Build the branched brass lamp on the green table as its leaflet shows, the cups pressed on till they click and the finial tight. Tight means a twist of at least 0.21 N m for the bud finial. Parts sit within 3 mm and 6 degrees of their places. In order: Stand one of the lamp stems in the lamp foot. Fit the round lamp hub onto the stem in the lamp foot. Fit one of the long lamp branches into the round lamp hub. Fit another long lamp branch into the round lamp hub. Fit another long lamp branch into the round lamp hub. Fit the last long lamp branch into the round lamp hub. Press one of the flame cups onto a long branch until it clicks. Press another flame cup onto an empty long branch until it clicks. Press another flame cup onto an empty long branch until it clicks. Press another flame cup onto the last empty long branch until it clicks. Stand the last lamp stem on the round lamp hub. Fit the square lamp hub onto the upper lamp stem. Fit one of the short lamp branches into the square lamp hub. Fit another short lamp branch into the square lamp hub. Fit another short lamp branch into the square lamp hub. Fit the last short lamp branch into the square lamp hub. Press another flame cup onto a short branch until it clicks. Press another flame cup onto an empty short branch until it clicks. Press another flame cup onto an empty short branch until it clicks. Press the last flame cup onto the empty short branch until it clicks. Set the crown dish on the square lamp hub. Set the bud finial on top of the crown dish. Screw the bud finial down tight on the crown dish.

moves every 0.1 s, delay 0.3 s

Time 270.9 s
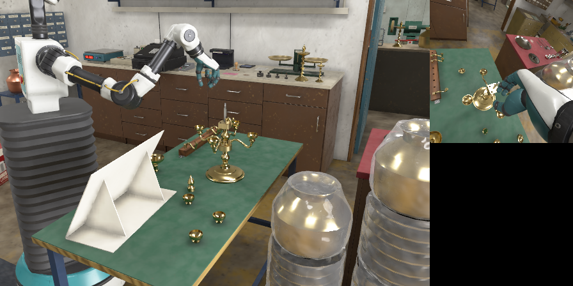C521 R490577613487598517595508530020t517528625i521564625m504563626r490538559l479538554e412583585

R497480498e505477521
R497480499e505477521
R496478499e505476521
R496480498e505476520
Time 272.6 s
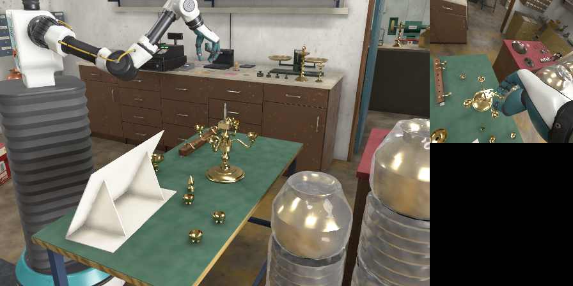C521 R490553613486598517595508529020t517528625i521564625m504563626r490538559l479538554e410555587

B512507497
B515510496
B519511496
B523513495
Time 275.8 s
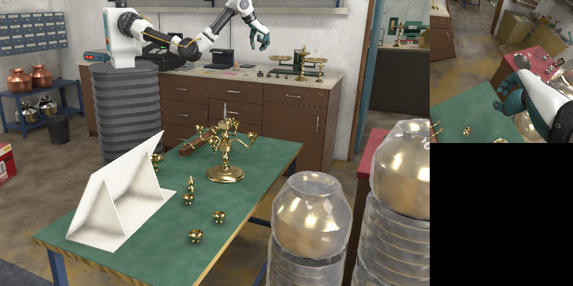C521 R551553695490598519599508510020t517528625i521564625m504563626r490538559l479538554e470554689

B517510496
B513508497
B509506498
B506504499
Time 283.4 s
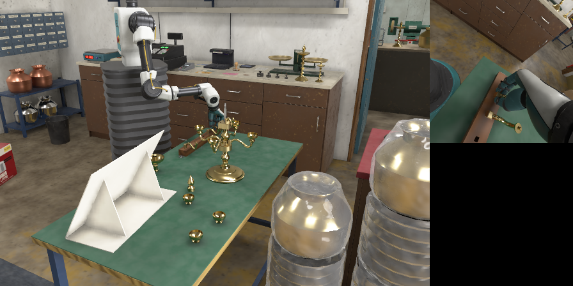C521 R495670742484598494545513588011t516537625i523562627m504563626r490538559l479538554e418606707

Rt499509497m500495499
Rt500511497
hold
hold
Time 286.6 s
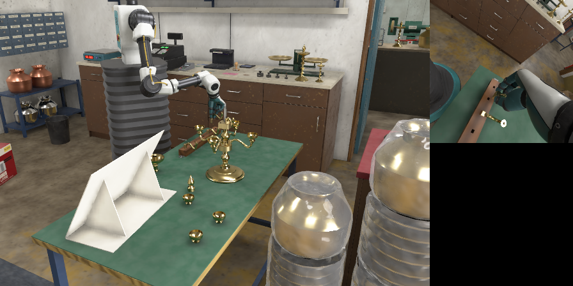C521 R495653743484598494545513588004t518539625i523563628m504551624r490538559l479538554e419599700

hold
R500498501 B502501499
B511502496
B521504491
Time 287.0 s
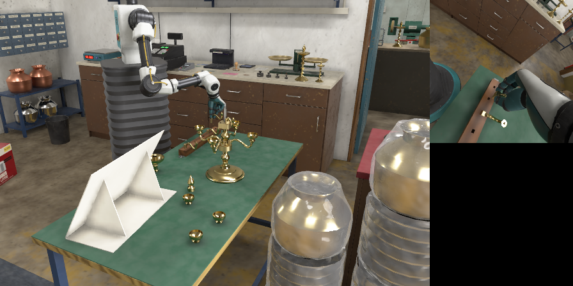C521 R495653742484598494545513588004t518539625i523563628m504551624r490538559l479538554e419599700

B528506488
B528506488
B520504492
hold
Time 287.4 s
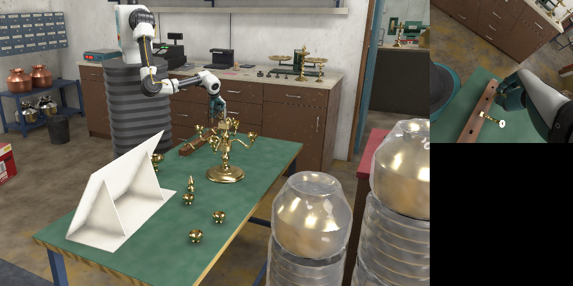C521 R498652743484599494546513588004t518539625i523563628m504551624r490538559l479538554e422599702

hold
hold
hold
hold
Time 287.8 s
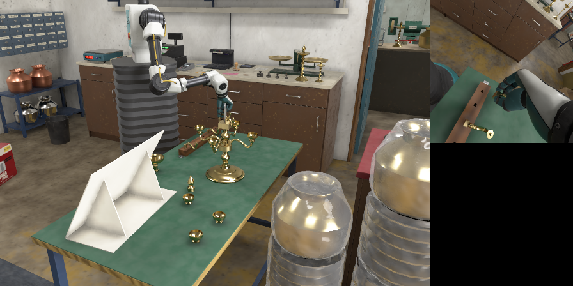C521 R507653747483598494548514587003t518539625i523563628m504551624r490538559l479538554e427599706

hold
hold
hold
hold
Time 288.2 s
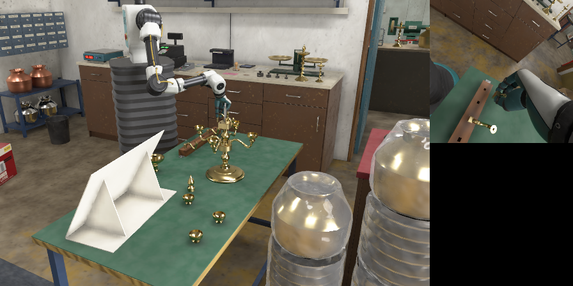C521 R504653745484599495548513587003t518539625i523563628m504551624r490538559l479538554e427599706

hold
B494498508
B481495524
B469491539
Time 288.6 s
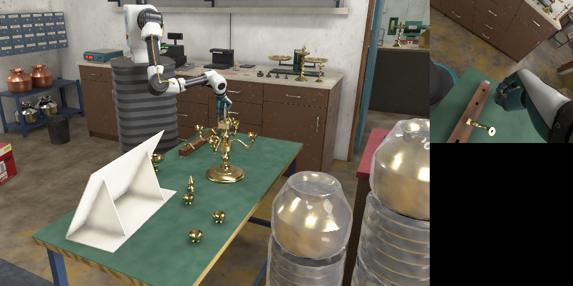C521 R505653745483598495548513587003t518539625i523563628m504551624r490538559l479538554e427599706

B463489546
B466490543
B475493531
B489496514
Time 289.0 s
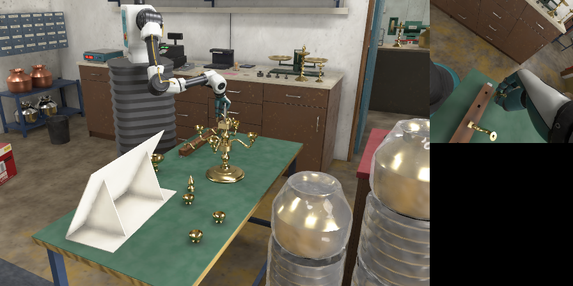C521 R502653749483598493542513590003t518539625i523563628m504551624r490538559l479538554e426599703

hold
hold
hold
hold
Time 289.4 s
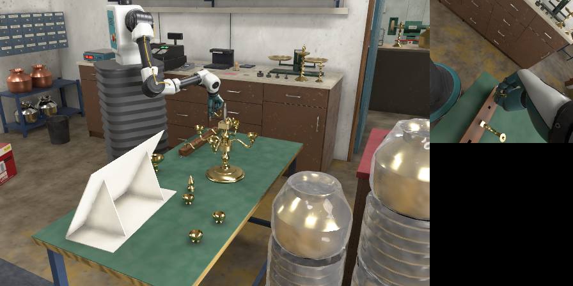C521 R494653750485599492534513593003t518539625i523563628m504551624r490538559l479538554e425600700

hold
hold
hold
hold
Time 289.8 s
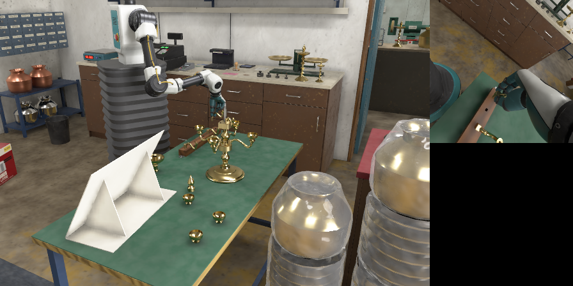C521 R496653751484598492534513593003t518539625i523563628m504551624r490538559l479538554e425599700

R501499501499501501500
R504498495498505503500
R507496488496511506500
R511495481494518509500
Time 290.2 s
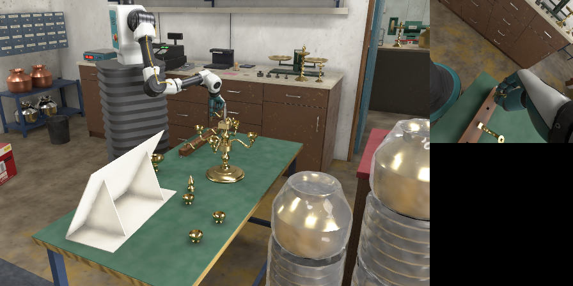C521 R495653751484598492534513593003t518539625i523563628m504551624r490538559l479538554e425599699

R514494476493523511500
R516494474492526511500
R516494473492527511500
R515493474493527511500
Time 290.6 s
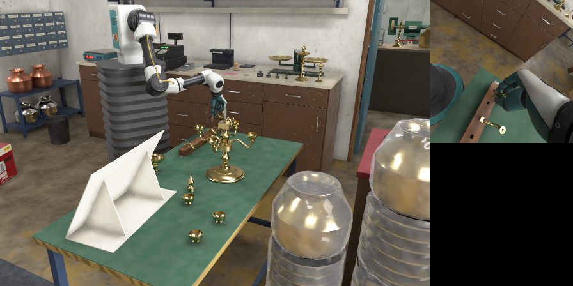C521 R498652746475596490547521586003t518539625i523563628m504551624r490538559l479538554e428598697

R514493473492528510500
R513493472492528510500
R513492471492528509500
R513492472492529508500
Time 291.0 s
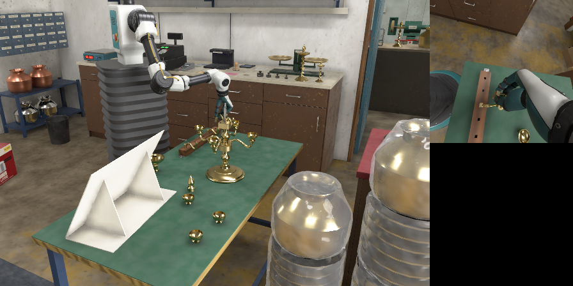C521 R504650734455589494570539559003t518539625i523563628m504551624r490538559l479538554e435593693

R512492472492529508500
R512491472491529507500
R511491472491528506500
R511490471491528505500
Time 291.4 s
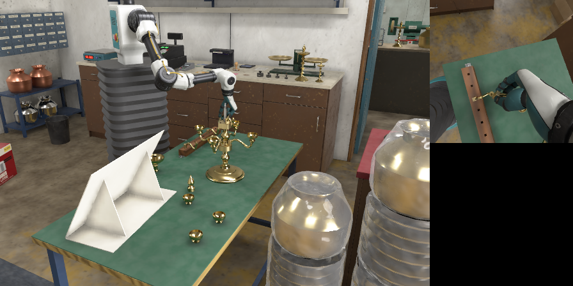C521 R509647722443582507581555521003t518539624i523564628m504551624r490538559l479538554e440588689

R512489471492529504500
R511488470491529504500
R511488470491529503500
R511486470491529502500
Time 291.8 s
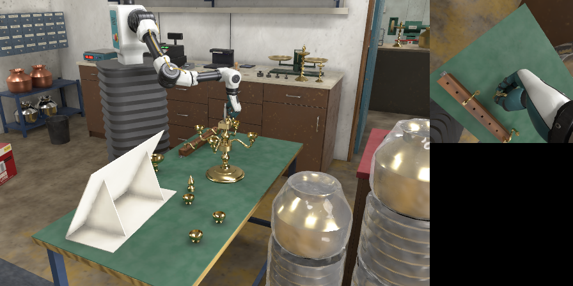C521 R514644710441578522575562480003t518540624i523564628m504551624r490538559l479538554e444583685

R510485469491530501500
R509484469491529501500
R509483468491529501500
R508482469491529500500
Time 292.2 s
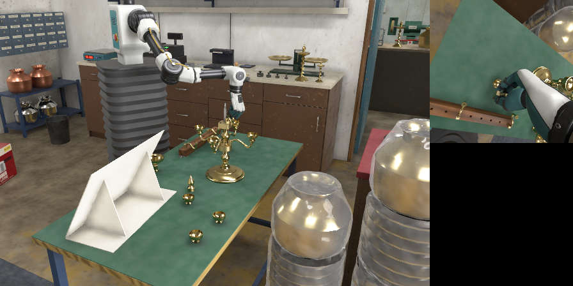C521 R520638696452579538552560439003t518540624i523564628m504551624r490538559l479538554e449576681

R507481468491529499500
R505480467490529499500
R504479467490529499500
R503478467490529498500
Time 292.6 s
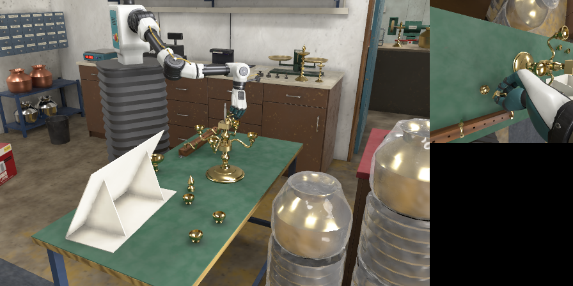C521 R524633683468584544524552418003t518540624i523564628m504551624r490538559l479538554e451572679

R502478467490529497500
R499479467490529497500
R496479467490529498500
R492480466489529499500
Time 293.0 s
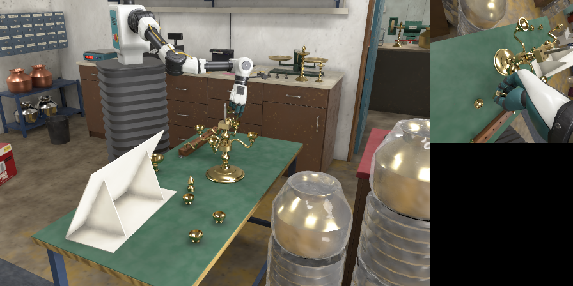C521 R527625669488590541486540409003t518540624i523564628m504551624r490538559l479538554e454566677

R488482467489528499500
R483484466487527500500
R479486467487526501500
R476486468486526502500
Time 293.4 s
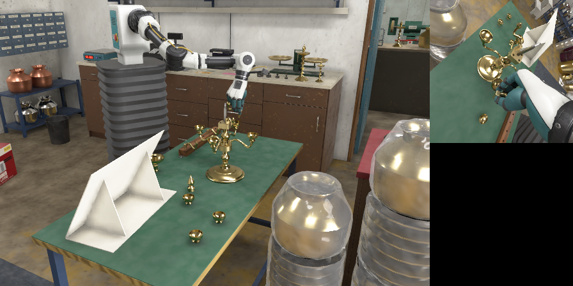C521 R527618653507596528449528418003t518540624i523564628m504551624r490538559l479538554e455560674

R474485470486525502500
R474485473486524503500
R475485477487521503500
R483491485491513502500
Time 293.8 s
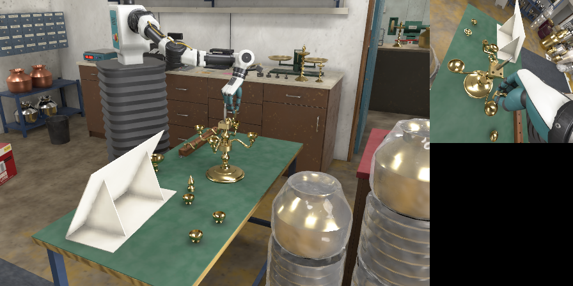C521 R519612636512599502418511444003t518540624i523564628m504551624r490538559l479538554e454555671

R490495491495506501500
R495499498
R496498501499501500500
R497498502
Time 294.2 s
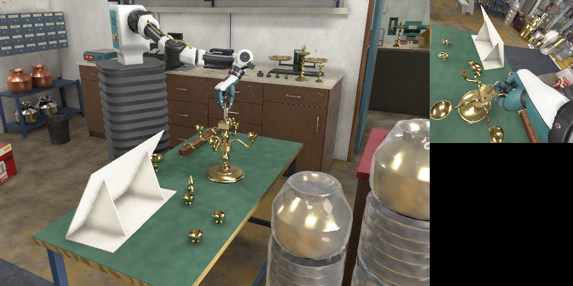C521 R511608626508599485406502465003t518540624i523564628m504551624r490538559l479538554e455554671

R497497502500500500500
hold
hold
R496499504499503499500
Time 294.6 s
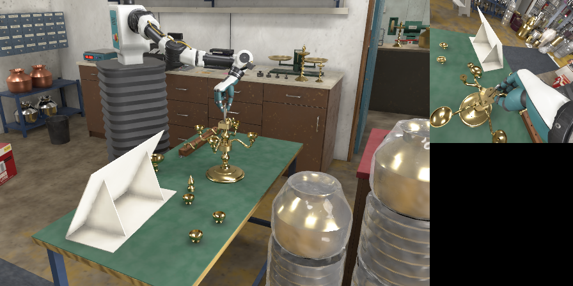C521 R510608625507598483406501467003t518540624i523564628m504551624r490538559l479538554e455555672

R494501505498506498500
R493502506498507498500
R493501506499506498500
R494499504
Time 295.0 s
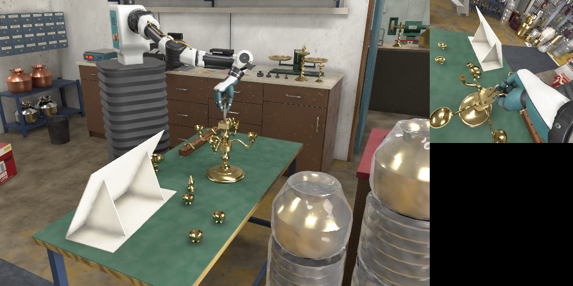C521 R510609626507598482404502471003t518540624i523564628m504551624r490538559l479538554e454554671

R496498502500501499500
hold
hold
hold
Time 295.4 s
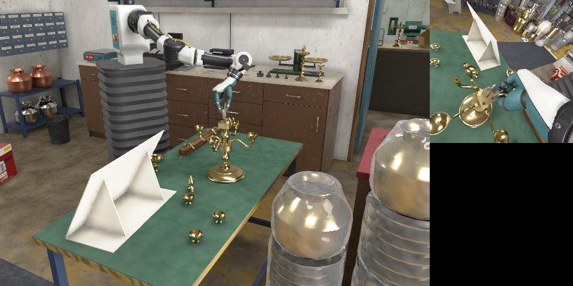C521 R508610627508598480403503476003t518540624i523564628m504551624r490538559l479538554e453553669

hold
R497497503499499500500
R497498503498497501500
R497498502498497501500
R498499503499498501500
R498500502
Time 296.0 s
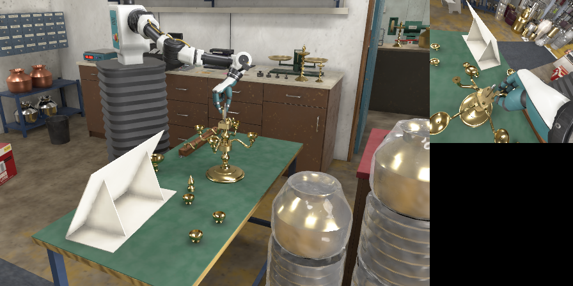C521 R508610627508598479403503475003t518540624i523564628m504551624r490538559l479538554e452552669

R497503502
R497504502
R497503502
R498501502
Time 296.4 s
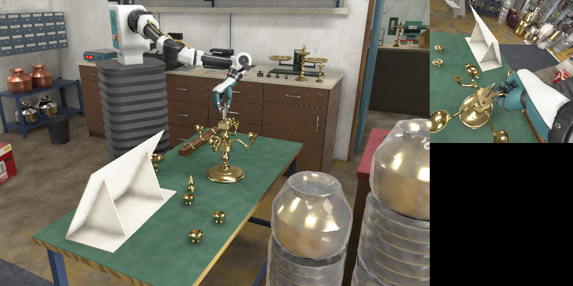C521 R509611627508597478404501472003t518540624i523564628m504551624r490538559l479538554e452554670

hold
hold
hold
hold
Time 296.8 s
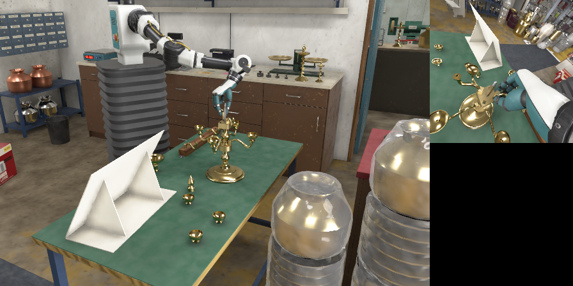C521 R509613627508597478404502473003t518540624i523564628m504551624r490538559l479538554e453556671

R497501501
R497504501501499500500
R497507501
R498506502
R498503502
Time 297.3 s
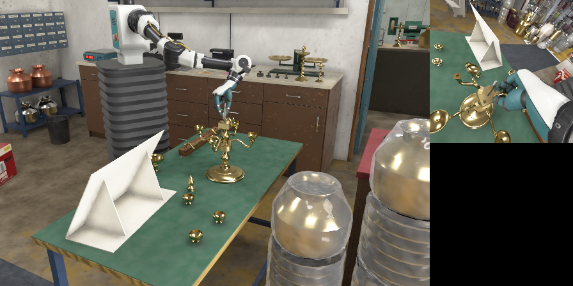C521 R509613627508597478404501472003t518540624i523564628m504551624r490538559l479538554e453557671

hold
hold
Rt499491500i498504500m500506501
Rt501493500m500504500
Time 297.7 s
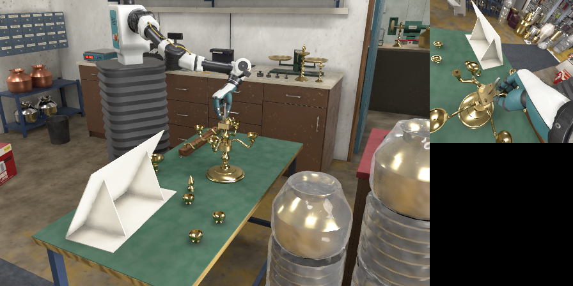C521 R508616627508598479404502472002t518540624i523564628m504550624r490538559l479538554e454559673

Rt502493499i498504500m500505500
Rt500490500i499504500m501505500
Rt499493500i500502499m501505500
Rt498495501i500500499m500506501
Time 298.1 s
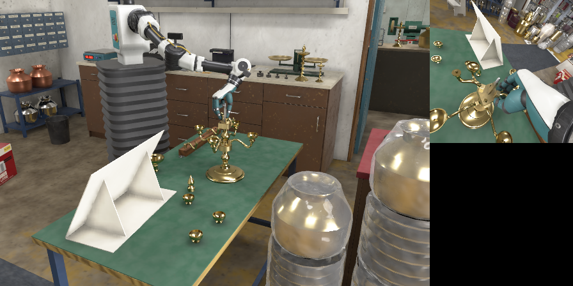C521 R508616627508598479404502472012t518534624i521567628m504554624r490538559l479538554e454559673

Rt499499501i500497499m499504502
Rt499501501i500495499m499503502
Rt499502500m500502501
Ri500497499
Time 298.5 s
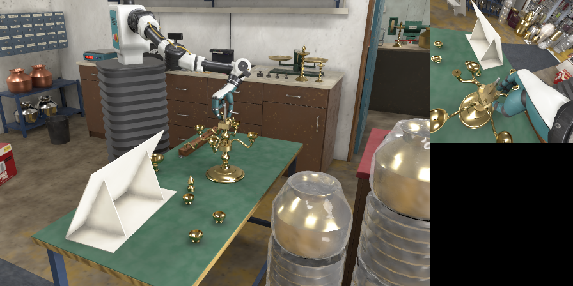C521 R508616627508598479404502472023t517526624i521568627m505560624r490538559l479538554e454559673

Rm500501499
Ri501498499
hold
Ri501498499
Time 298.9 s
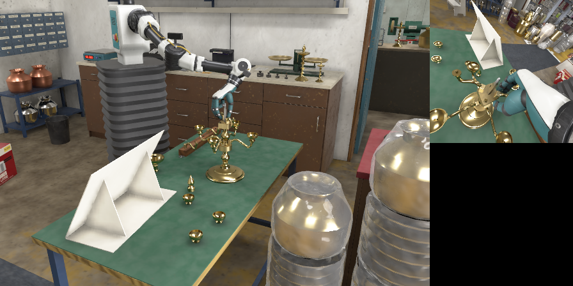C521 R508616627508598479404502472020t517528625i521564626m504563626r490538559l479538554e454559673

Ri500498499
R497496502500500499500i499498499
R495492502i498499500
R494489502
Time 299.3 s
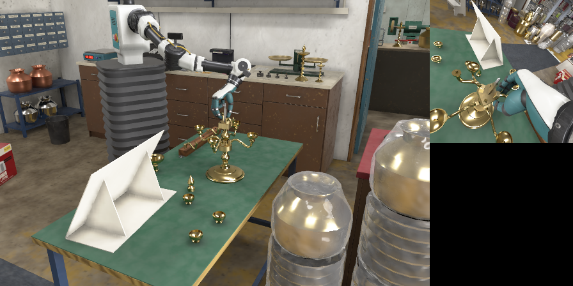C521 R508616627508598479404502472020t516528625i522563625m504563625r490538559l479538554e454559673

R493488502i499500501
R494488502i500501501
R494488502501499501500i501501500
R496489503501494503500
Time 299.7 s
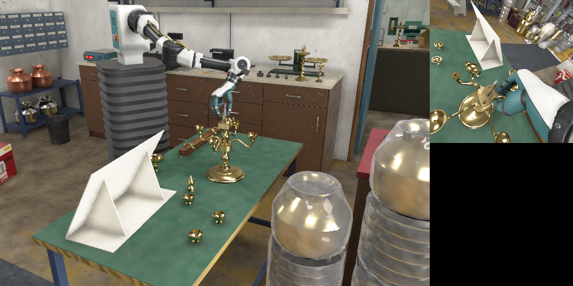C521 R507613627509597479404502472019t516528625i520562625m504563625r490538559l479538554e451553668

R499490503502484507500
R502489506503477510500
R504486510503475512500
R508490516505474510500
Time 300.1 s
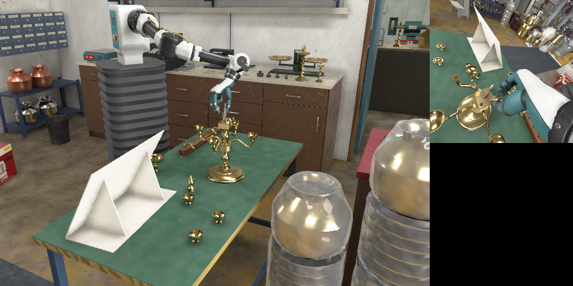C521 R507610627506598482408498461020t516528625i521563625m504563625r490538559l479538554e450545665

R512499524508473507500
R513508529510474505500
R511515533512475504500
R508520534514475504500
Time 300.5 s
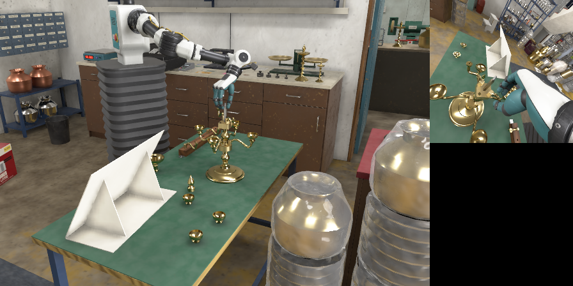C521 R511608634497599490430491429020t516528625i521563625m504563625r490538559l479538554e450544665

R503520532514475506500
R499521530514475507500
R497521529514475507500
R496521528515475507500
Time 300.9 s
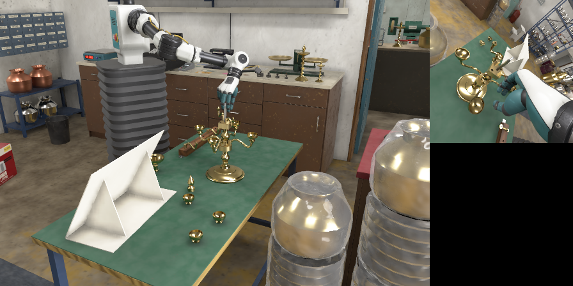C521 R515616648490599507462503408020t516528625i521563625m504563625r490538559l479538554e448549665

R495521528515475506500
R494520528514475505500
R493519528514475505500
R493518527514474505500
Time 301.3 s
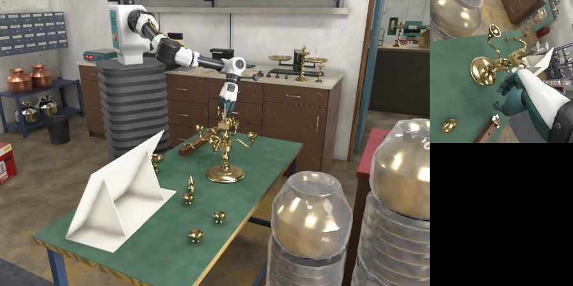C521 R513624659476595521493519402020t516528625i521563625m504563625r490538559l479538554e447552665

R492518527513473504500
R491516527513474503500
R490516528513474502500
R491515527513473501500
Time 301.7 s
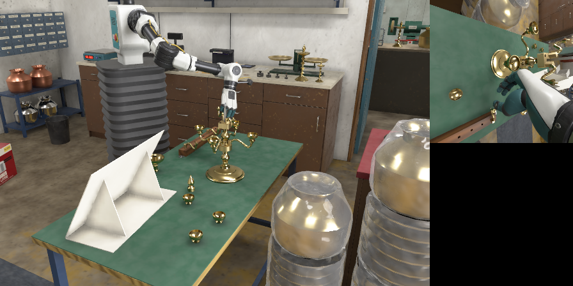C521 R510633671460588527527540412020t516528625i521563625m504563625r490538559l479538554e444557666

R490514526512473500500
R490513526512473500500
R490512527512473499500
R490512527512473498500
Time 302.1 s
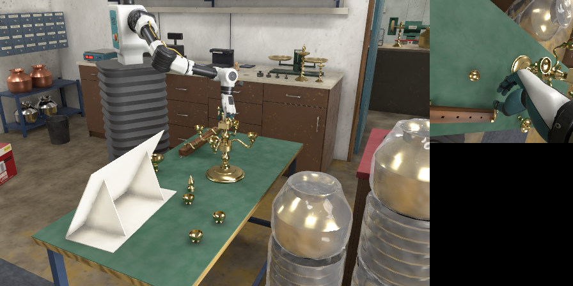C521 R506640682447581525556555438020t516528625i521563625m504563625r490538559l479538554e441561666

R489511526512473496500
R489511525511473495500
R490510525511473494500
R490510525511473493500
